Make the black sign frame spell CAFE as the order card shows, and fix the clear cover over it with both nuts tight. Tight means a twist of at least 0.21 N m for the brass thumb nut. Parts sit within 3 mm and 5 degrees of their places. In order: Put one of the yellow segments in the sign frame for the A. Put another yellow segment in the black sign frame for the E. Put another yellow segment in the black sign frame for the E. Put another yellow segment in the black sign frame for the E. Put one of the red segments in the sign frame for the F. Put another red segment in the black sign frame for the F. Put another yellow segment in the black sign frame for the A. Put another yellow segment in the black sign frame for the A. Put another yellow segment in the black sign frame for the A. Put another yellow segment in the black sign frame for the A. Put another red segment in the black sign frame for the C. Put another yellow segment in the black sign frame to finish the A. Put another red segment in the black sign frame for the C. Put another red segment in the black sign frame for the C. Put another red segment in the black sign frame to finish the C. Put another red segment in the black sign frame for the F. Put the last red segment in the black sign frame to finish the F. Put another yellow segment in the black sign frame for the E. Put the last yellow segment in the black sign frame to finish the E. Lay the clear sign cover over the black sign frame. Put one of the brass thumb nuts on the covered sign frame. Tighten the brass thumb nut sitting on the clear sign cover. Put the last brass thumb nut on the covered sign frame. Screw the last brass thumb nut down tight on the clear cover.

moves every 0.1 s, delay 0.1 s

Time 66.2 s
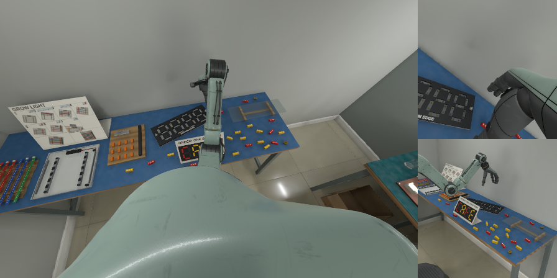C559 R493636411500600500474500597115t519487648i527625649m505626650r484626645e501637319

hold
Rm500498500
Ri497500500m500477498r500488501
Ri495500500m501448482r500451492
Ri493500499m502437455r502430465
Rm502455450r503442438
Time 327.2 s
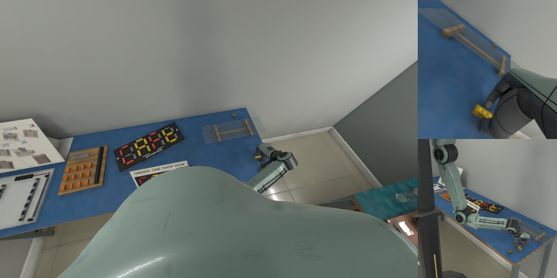C559 R580708348499600502486498599011t519535648i521578650m508552590r487548579e520658269

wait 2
Rt500503500i500496500
R499500500t500504500i500495500
Rt500504500i500495500
Rt500504500i501494500
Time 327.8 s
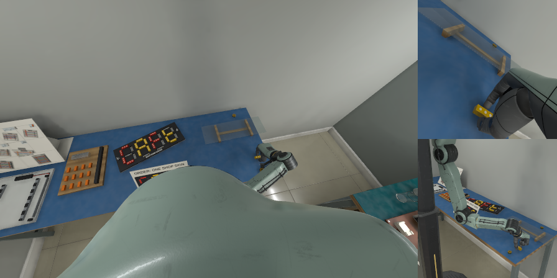C559 R580708348500600502486498599008t519537648i521575650m508552590r487548579e520658269

Rt500504500i501495500
Rt500504500i501494500
Rt500501499i500497499
Rt501504499i501494498m500500497r500500498
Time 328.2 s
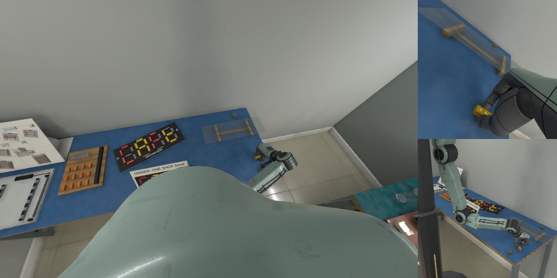C559 R580708348500600502486498599002t519540649i522571651m508552590r487548579e520658269

Rm500499496r500500496
Rt501507499
Rm500500496r500500496
Rt500506498i500494498m500500496r500500497
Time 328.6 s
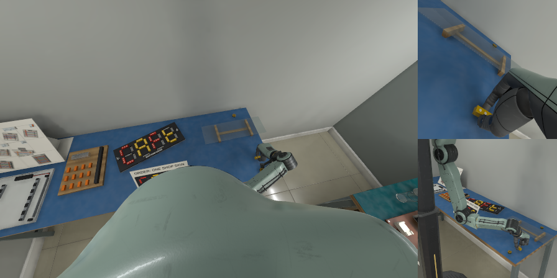C559 R580708348500600502486498599001t520540649i522569650m508551586r487549576e520658269

hold
Rm500501497r500501498
hold
hold
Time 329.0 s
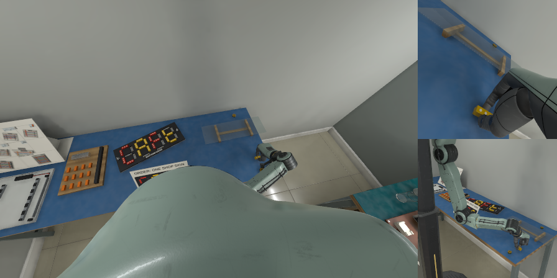C559 R580708348500600502486498599002t519540648i521569650m508553581r487549572e520658269

R500491500
R499481500
R497471501
R493465502
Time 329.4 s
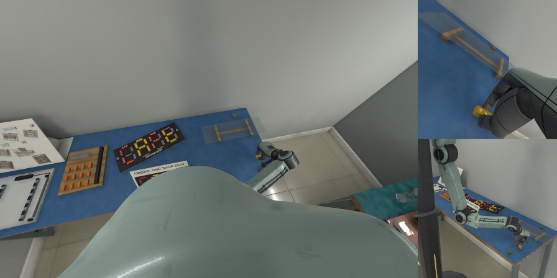C559 R580703348500600502486498599002t519540648i521569650m508553581r487550572e520658269

R482465506
R470470511
R460480514499498500500
R455491516500497500500
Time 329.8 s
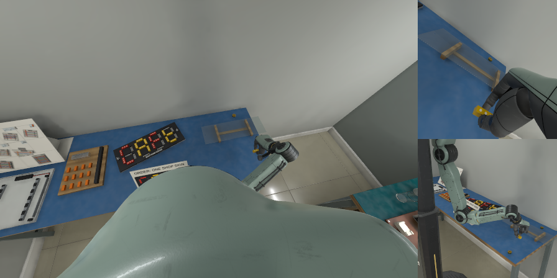C559 R567687353501600502485498599002t519540648i521569650m508553581r487550572e516659270

R453497517500496501500
R453499517500496501500
R453500517500497501500
R453500517500497501500
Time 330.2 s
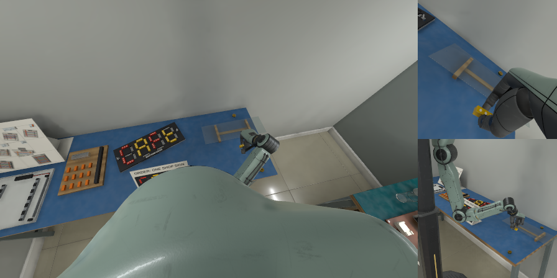C559 R546687360500600501479499598002t519541648i521569650m508553581r487550572e508661268

R453500517501496501500
R454499517501496501500
R454499516500496500500
R453499517500496500500
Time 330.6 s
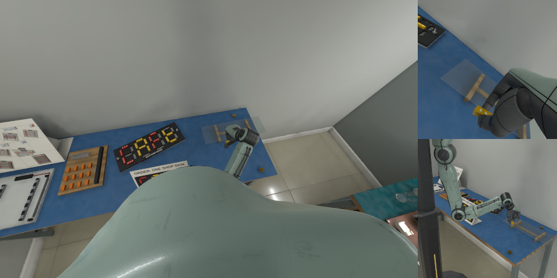C559 R525686368500600501474499596002t519541648i521569650m508553581r487550572e503661268

R453499517501497501500
R454499517501497501500t502505499i501495499m500500499r500501499
R453500517501496501500
R453500518501496501500
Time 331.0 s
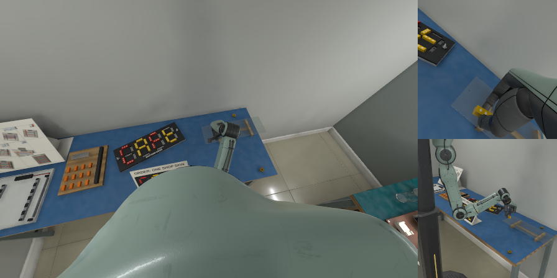C559 R504686376500600501469499595002t520540648i522569651m508553580r487550571e500661271

R454500517500496501500
R454499516500496501500
R454500516501497500500
R454499517501497500500
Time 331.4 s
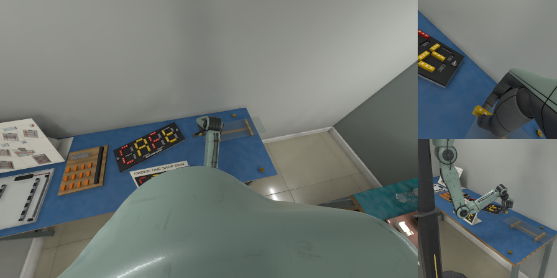C559 R483686383500600501464499593002t520540649i522569651m508553580r487550571e496660276

R453499517500496501500
R453499517500496501500
R454499517501496501500
R454499517501497501500
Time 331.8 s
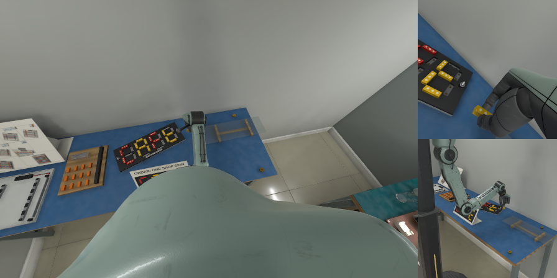C559 R465686390500600501459499591002t520540649i522569651m508553580r487550571e492658283

R454500517501497501500
R454500517501496500500
R454500517501497500500
R454500517500498501500
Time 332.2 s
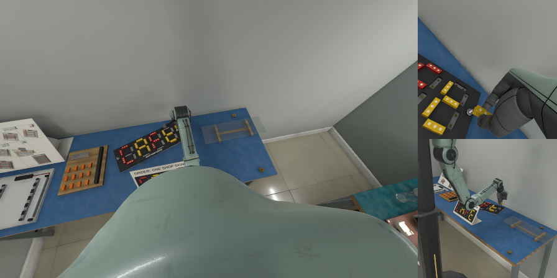C559 R444686398500600501454499589002t520540649i522569651m508553580r487550571e485654292

R455503517500498501500
R459508516
R468517512
R477523508
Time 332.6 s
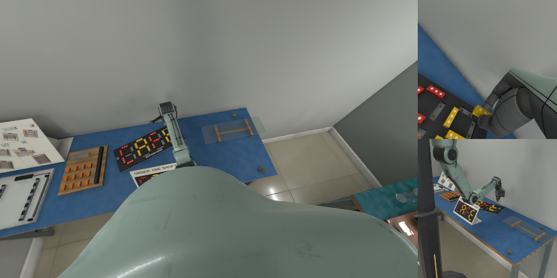C559 R423690405500600500452500588002t520540649i522569651m508553580r487550571e474647303

R488525505
R496523503
R500519501
R502514500
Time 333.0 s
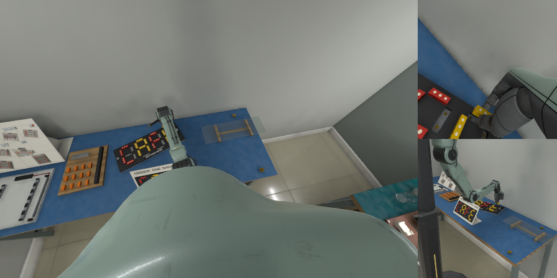C559 R419700407500600501452499588002t520540649i522569651m508553580r487550571e472646304

R502510500
R501507499
hold
R500500500
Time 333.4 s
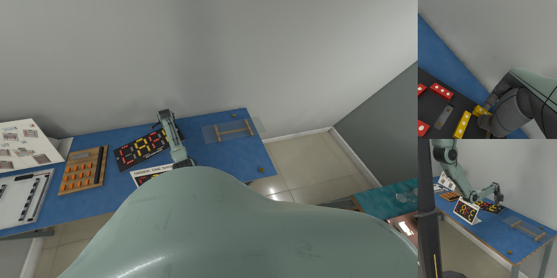C559 R420703407500600501452499588002t520540649i522569651m508553580r487550571e473646303

hold
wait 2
R500501500501499500500t500506499
R500501500501498500500
R500501500
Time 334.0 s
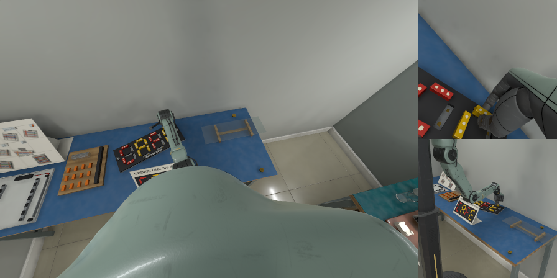C559 R419704407500600502451498587002t520541649i522569651m508553580r487550571e473646303

R500501501
R500502500
hold
R501501500
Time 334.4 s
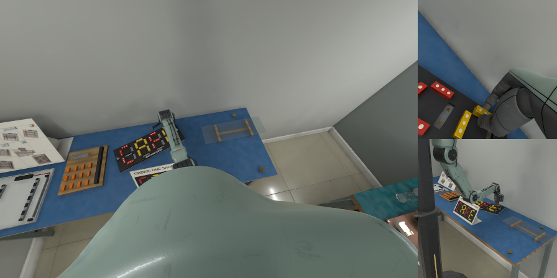C559 R419704407499600502451498587001t520541649i522570651m508553580r487550571e473646303

R501502500
R500502500
R500503500
R500500500
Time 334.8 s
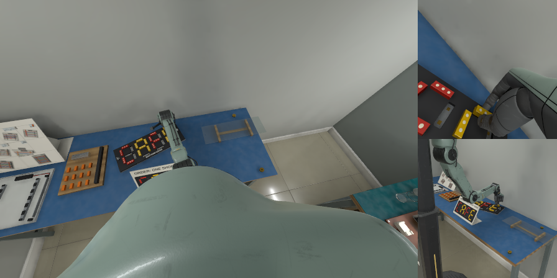C559 R419704407499600502451498587001t520541649i522569651m508553580r487550571e473646303

hold
hold
hold
hold
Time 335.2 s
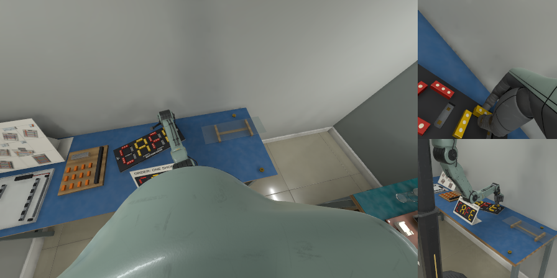C559 R420704407499600502451498587002t520541649i522569651m508553580r487550571e473646303

hold
R500499500
R500498499500501500500
R500498499500502501500
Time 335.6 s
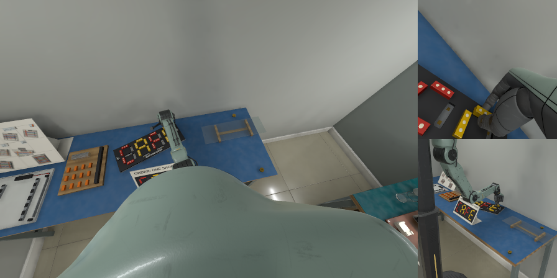C559 R420704407499600502451498587002t520541649i522569651m508553580r487550571e473646303

hold
R500500500
R500501500
hold
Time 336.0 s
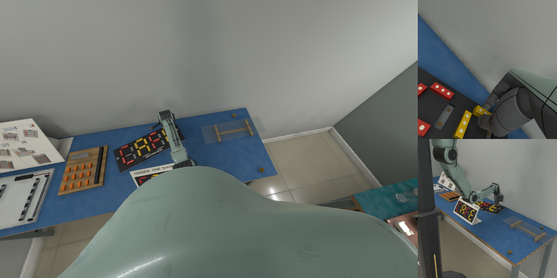C559 R420704407499600502452498588002t520541649i522569651m508553580r487550571e473646303

R500501500
R500502500
R500502500
R500502500
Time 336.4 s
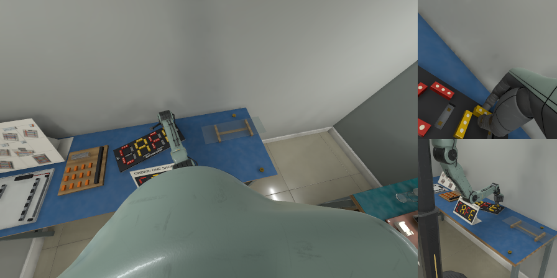C559 R419704407499600502452497588002t520541649i522569651m508553580r487550571e473646303

hold
R500500500
hold
hold
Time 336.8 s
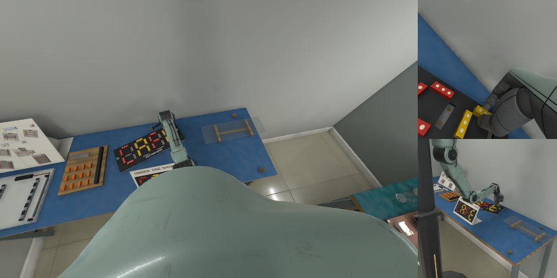C559 R420705407499600502452498588002t520541649i522569651m508553580r487550571e473646303

hold
hold
hold
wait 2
R500500499
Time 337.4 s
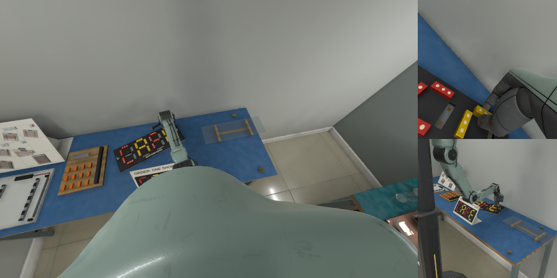C559 R420705407499600502452498588002t520541649i522569651m508553580r487550571e473646303

hold
R500501499
R500501500
hold
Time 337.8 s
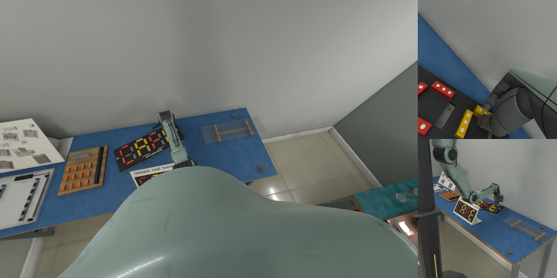C559 R420705406499600502452498588002t520541649i522569651m508553580r487550571e473647302

hold
Rt501505499
Rt500502499i500498499
Rt500499500i500501500
hold
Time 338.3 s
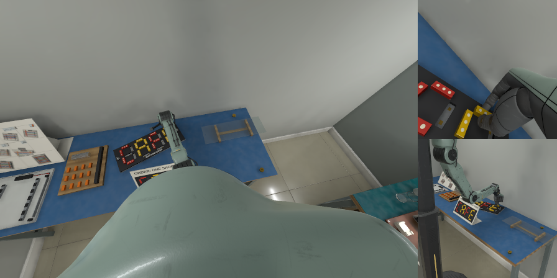C559 R420705406499600502452498588002t519540649i522570651m508553580r487550571e473646302

Rt500499500i500501500
Rt500499500i500501500
Rt500497500i499502500
Rt500494500i499507500m500500502r500499502
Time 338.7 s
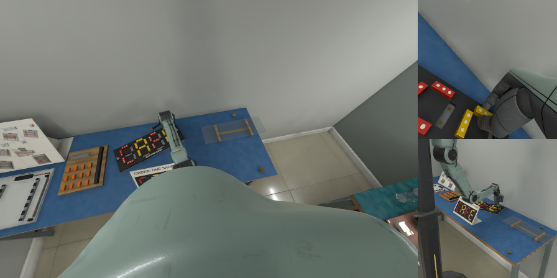C559 R420705406499600502452498588004t519539649i522571651m508553580r487550571e473646302

Rm500499505r500499505
Rm500499506r500499506
Rm500500506r500499505
Rm500500503r500499504
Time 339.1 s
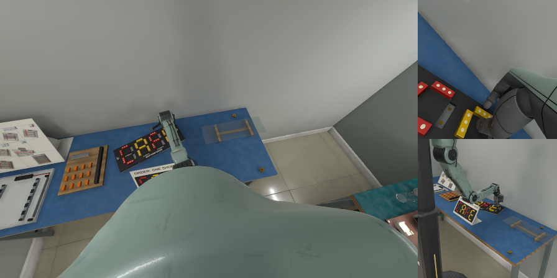C559 R420705406499600502452498588013t519533649i521578651m508552586r487549576e473646302

Rm499500503
hold
hold
R500491500t500498500i499501499
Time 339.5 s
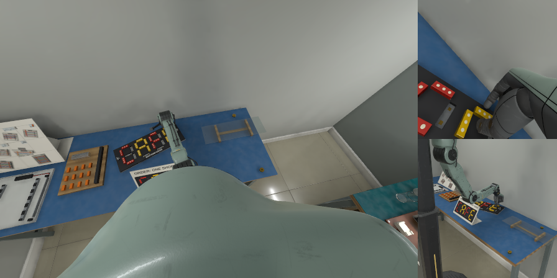C559 R420705406499600502452498588013t519533649i521578651m508552589r487548579e473646302

R501481499t500495500i499505499
R504471499t500492500i499508500
R510466500t500490500i499511500
R522468500499501499500t500489500i499511500
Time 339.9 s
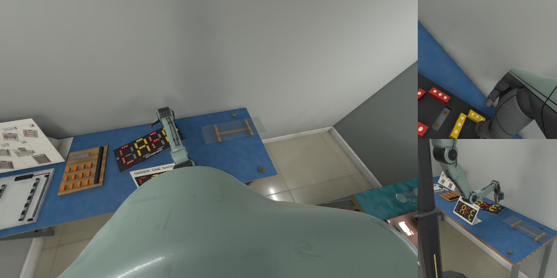C559 R422693406499600503452497588025t519525649i520586650m508552589r487548579e474647302

R534474498499503499500t501488500i500511500
R543484497499504500500t501488500i500511500
R548493497499504500500t500489500i500511500
R550499497499504500500t500489500i500511500
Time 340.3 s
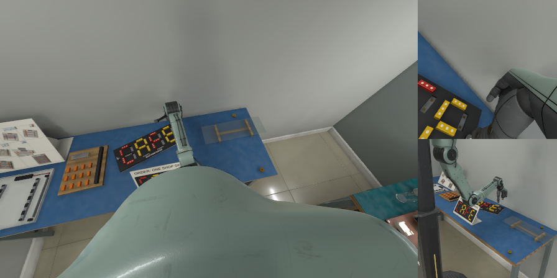C559 R437686405499600502456498590044t520512649i520599650m507552589r487548579e479649300

R550501497499504500500t500489500i500510500
R549502496499504499500t500489500i500510500
R550501496499504499500t500489500i500510500
R550501496499504499500t500490499i500510499
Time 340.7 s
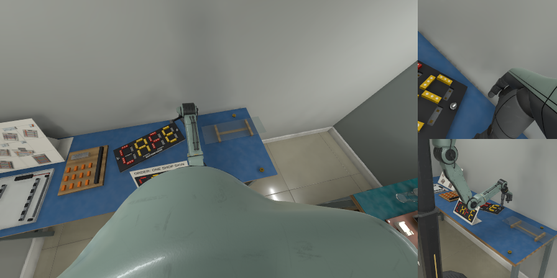C559 R459686403499600501462498592066t519498649i519613650m507552589r487548579e487652296

R549502497500504499500t500491498i500510498
R549501497500505500500
R550500497499505500500
R550501497499504499500
